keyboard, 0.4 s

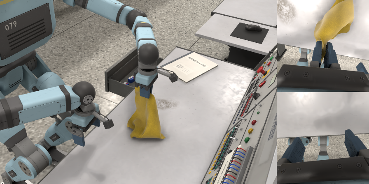R -154 759 741, 0 100 0, -40 0 -92, 94. L 53 706 906, 0 100 0, -44 0 -90, 10. Camera 1021, 2 61 79, 100 -3 0

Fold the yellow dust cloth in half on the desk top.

L> d22 f50 w45 x4
